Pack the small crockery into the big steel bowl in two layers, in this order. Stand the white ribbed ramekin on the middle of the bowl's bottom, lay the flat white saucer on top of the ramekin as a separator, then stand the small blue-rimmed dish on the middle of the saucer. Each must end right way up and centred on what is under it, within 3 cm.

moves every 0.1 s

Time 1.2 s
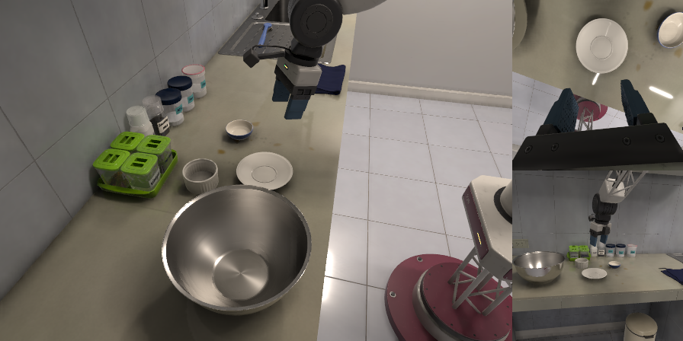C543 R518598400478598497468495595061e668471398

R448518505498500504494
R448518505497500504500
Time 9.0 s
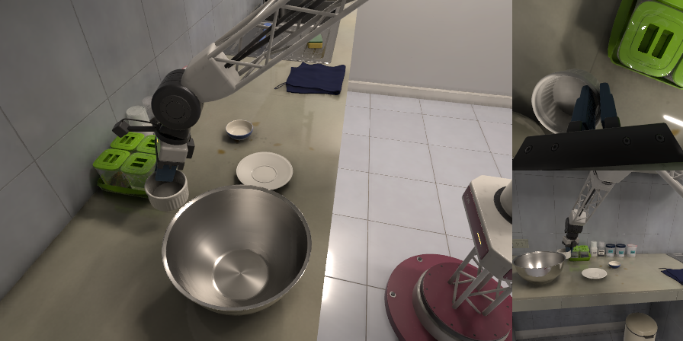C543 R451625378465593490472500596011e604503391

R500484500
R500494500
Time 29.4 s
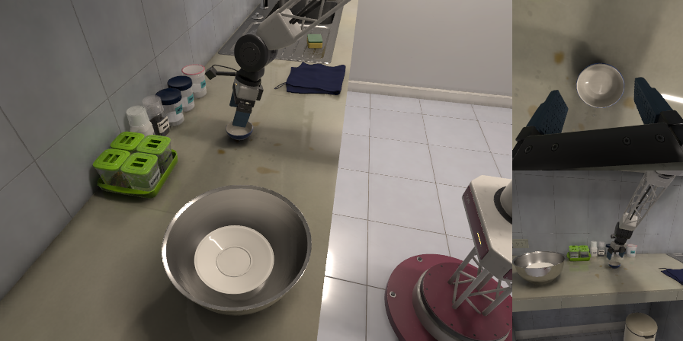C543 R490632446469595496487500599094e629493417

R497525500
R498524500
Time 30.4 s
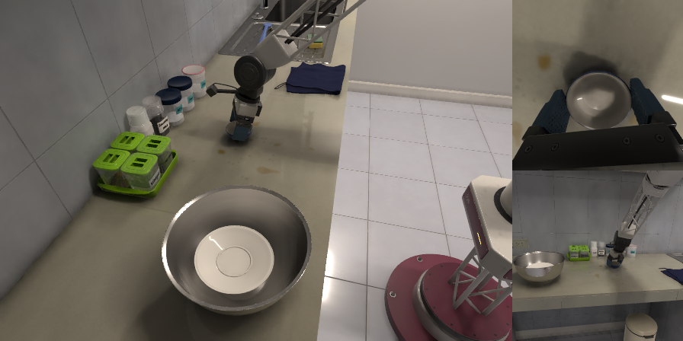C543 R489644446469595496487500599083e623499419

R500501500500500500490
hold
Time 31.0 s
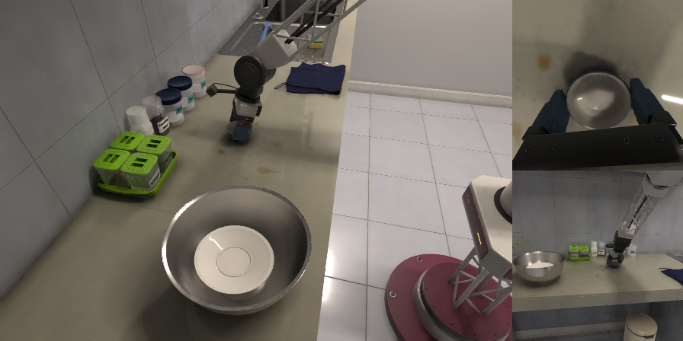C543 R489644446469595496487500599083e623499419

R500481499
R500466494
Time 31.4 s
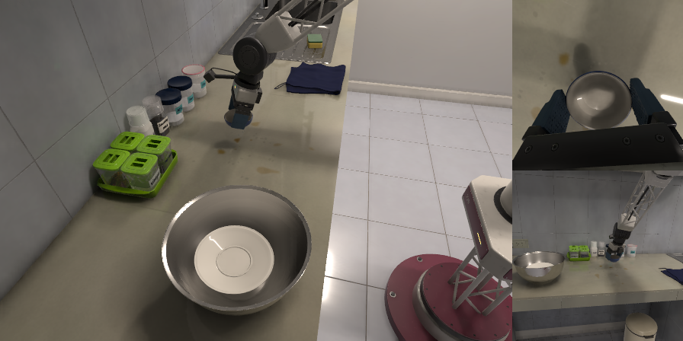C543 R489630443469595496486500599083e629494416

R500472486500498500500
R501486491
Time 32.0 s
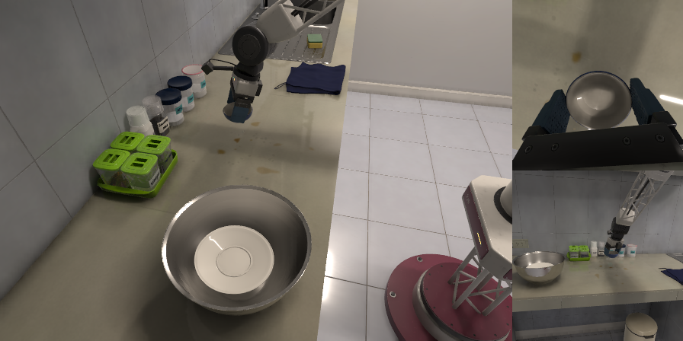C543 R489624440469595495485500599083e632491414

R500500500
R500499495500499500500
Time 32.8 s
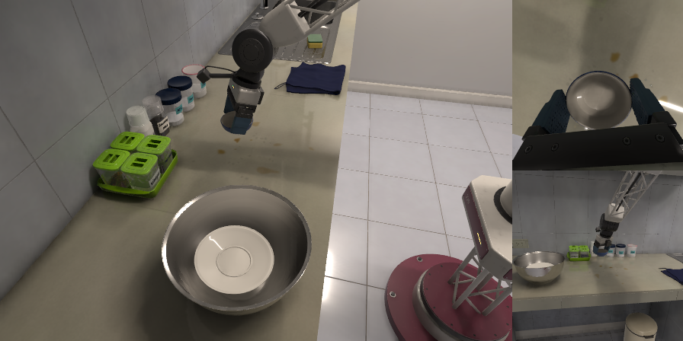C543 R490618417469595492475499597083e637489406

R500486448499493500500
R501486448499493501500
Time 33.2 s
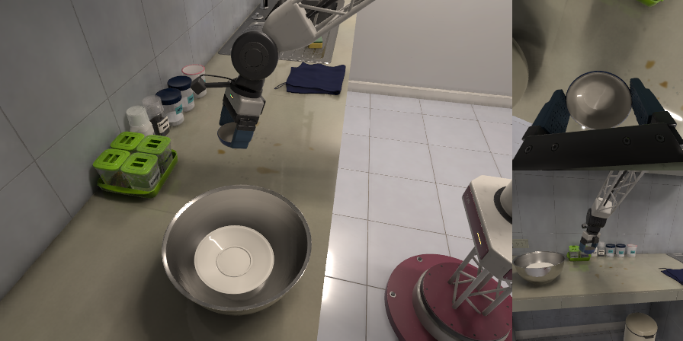C543 R490612395469594489465500594083e640486399

R501489447500493500500
R501490447499493500500
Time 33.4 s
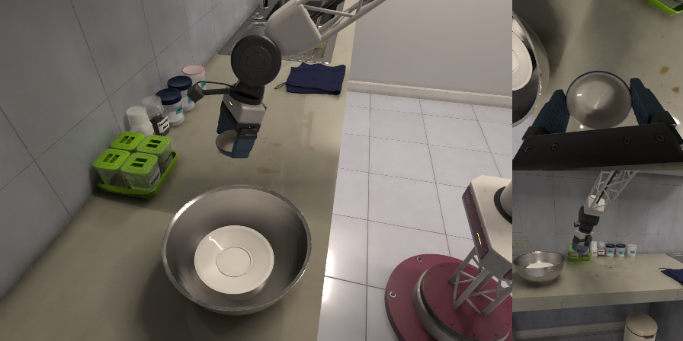C543 R490610383470594487460500592083e641485395

R500491447499493500500
R500493447500493501500
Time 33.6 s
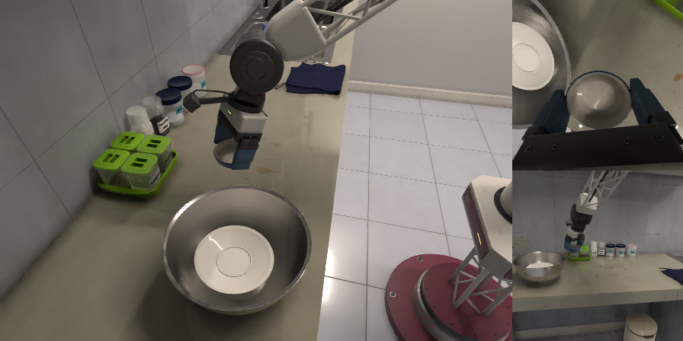C543 R490608372470594485455500590083e642485392

R501494446500493501500
R501495446499493501500
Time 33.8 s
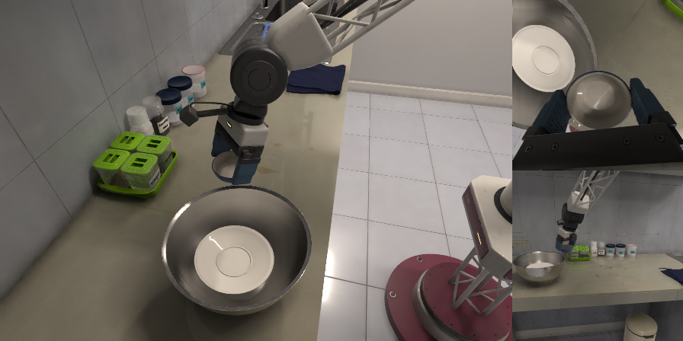C543 R491607360470594484451499587083e642485389

R501497446499493501500
R501499447499493500500
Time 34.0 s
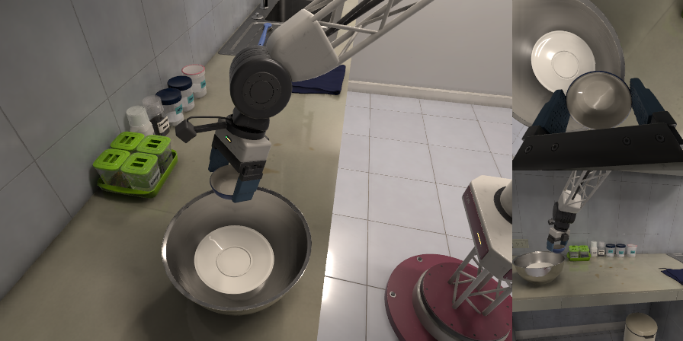C543 R491607348471594482446500584083e641486385

R501502447499493500500
R500512453499494501500
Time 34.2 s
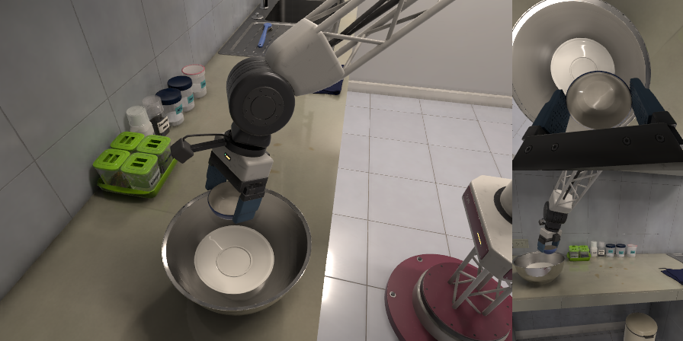C543 R491608337471594480442500582083e640486381

R500526463500495501500
R500536476500497500500
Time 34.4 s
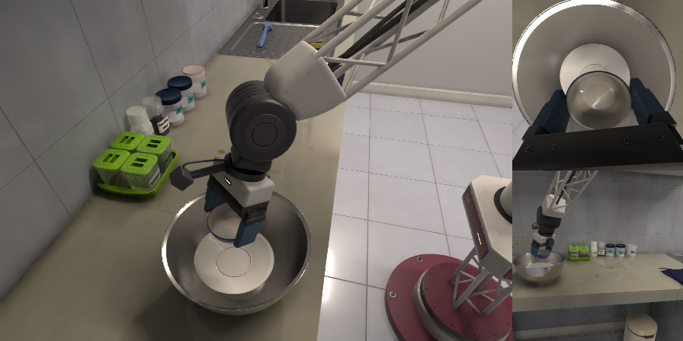C543 R491614330472594479440499580083e637488378

R501540487
R500537494
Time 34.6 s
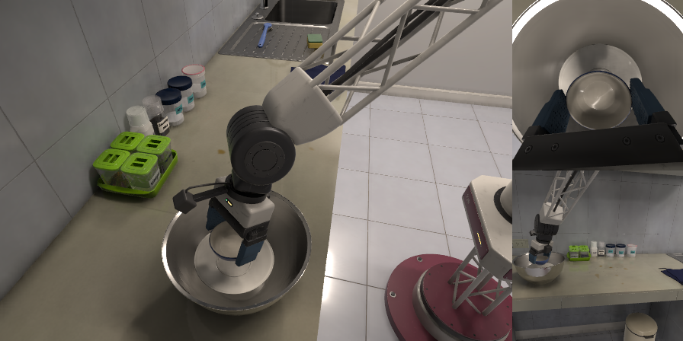C543 R492623328472594479439500580083e633491376

R500526497
R500516498500499500500
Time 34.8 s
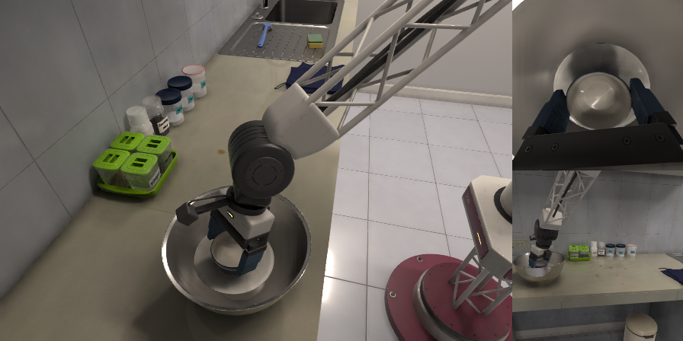C543 R491628328472594479439500579083e631493375

R501512499
R500509500
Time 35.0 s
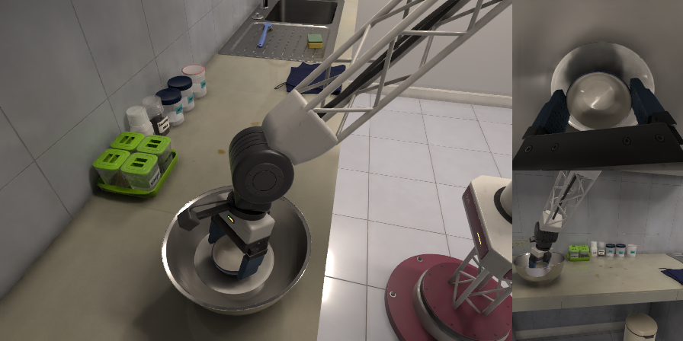C543 R492630327472594479439500579083e629494374

hold
hold
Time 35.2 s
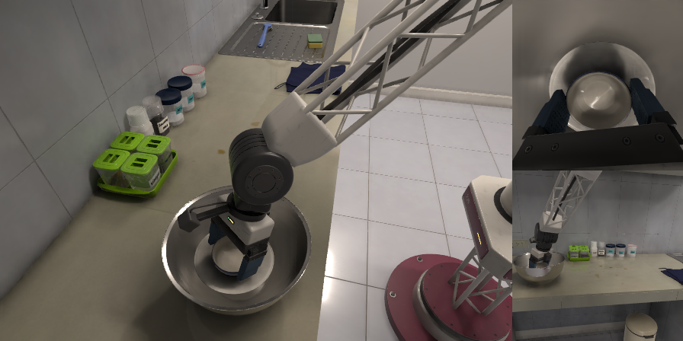C543 R491630327472594479439500579083e629495374

hold
R500500500500500500514
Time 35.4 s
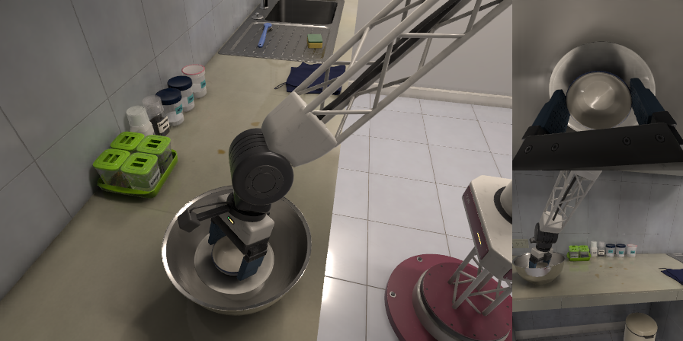C543 R491631327472594479439500579083e629495374

hold
hold
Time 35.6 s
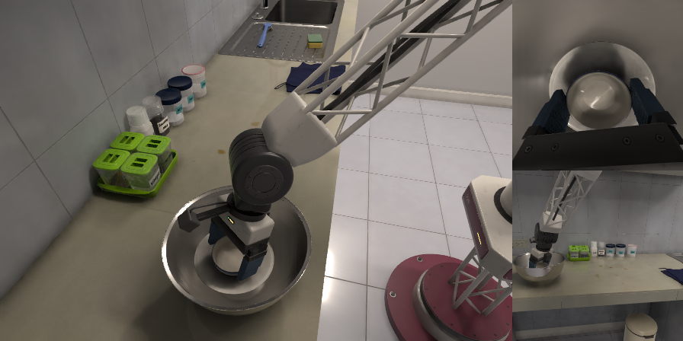C543 R491631327472594479439500579083e629495374

hold
hold
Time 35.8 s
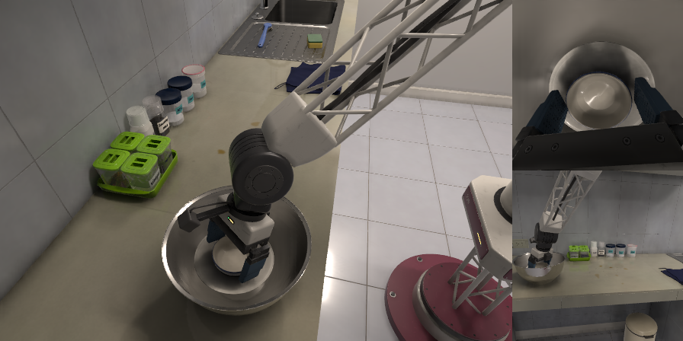C543 R491631327472594479439500579094e629495374

hold
R500499500
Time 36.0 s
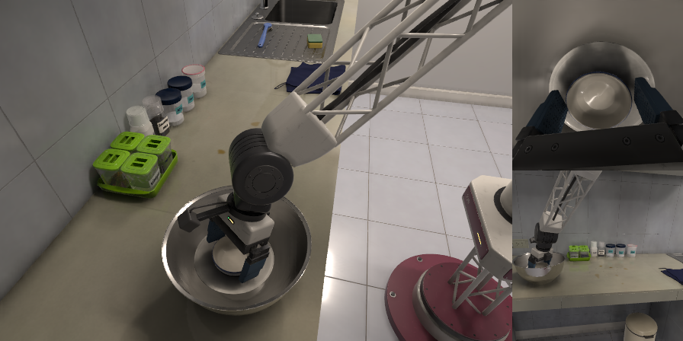C543 R491631327472594479439500579094e629495374

R500492500
R501482500
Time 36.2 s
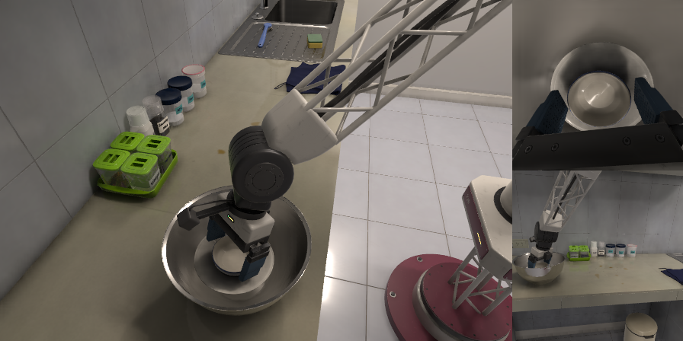C543 R491628327472594479439500579094e629494374

R501469500
R502460501
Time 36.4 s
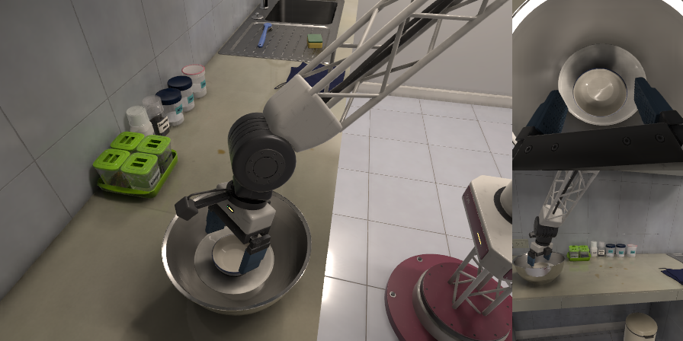C543 R492621328472594479439500579094e632492375

R504452502
R506450502
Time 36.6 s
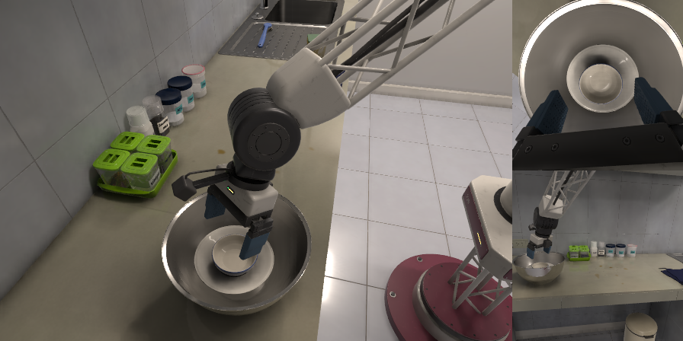C543 R493610328472594479439500579094e637489377

R505450502
R505455502
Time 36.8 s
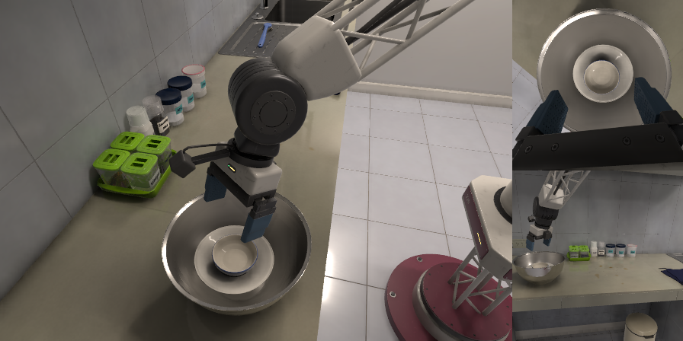C543 R494600328472594479439500579094e642485378

R504466501
R503478500
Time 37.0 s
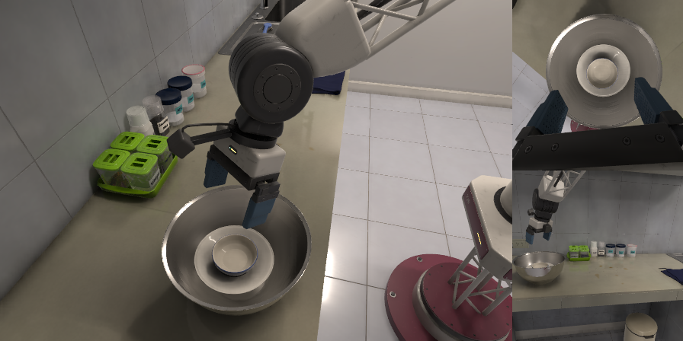C543 R495594329472594479439500579094e645483379

R501489500
hold
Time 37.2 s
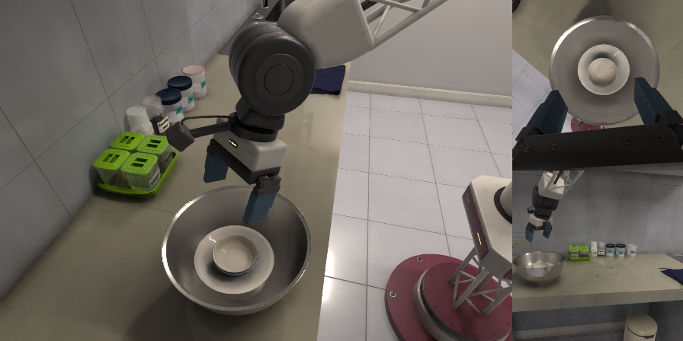C543 R495592329472594479439500579094e647482379

hold
hold
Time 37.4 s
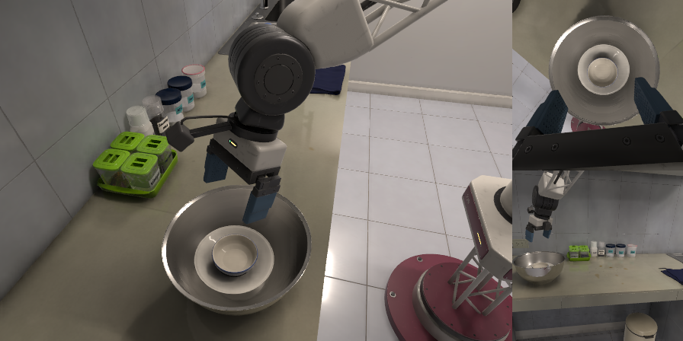C543 R495592329472594479439500579094e647482379

hold
hold
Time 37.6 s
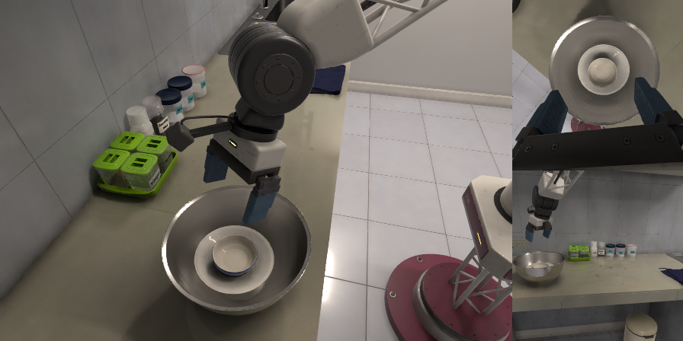C543 R495592329472594479439500579094e647482379

hold
hold
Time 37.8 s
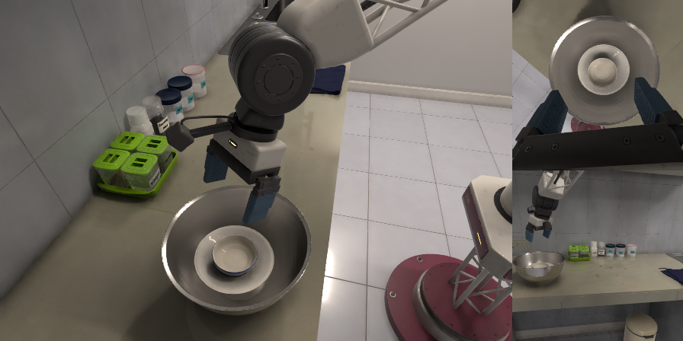C543 R495592329472594479439500579094e647482379

hold
hold
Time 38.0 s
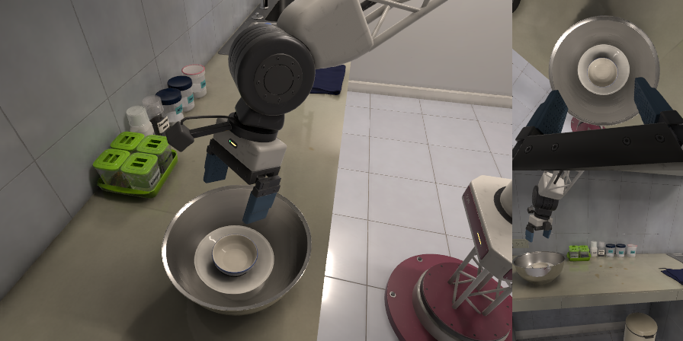C543 R495592329472594479439500579094e647482379

hold
hold
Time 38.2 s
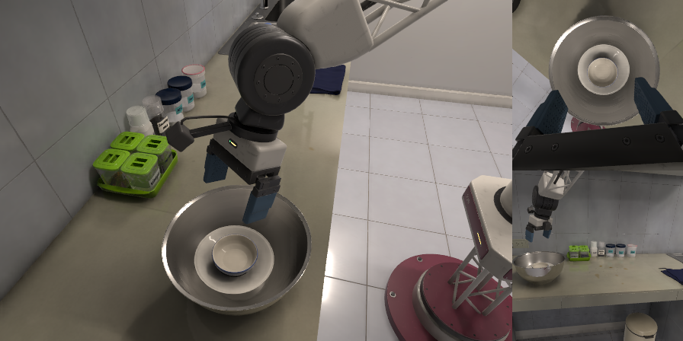C543 R495592329472594479439500579094e647482379

hold
hold
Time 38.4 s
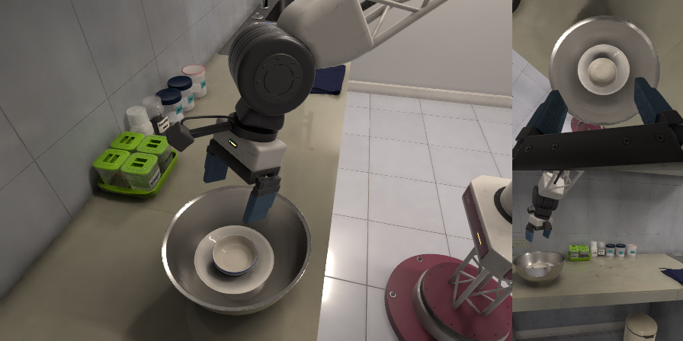C543 R495592329472594479439500579094e647482379

done
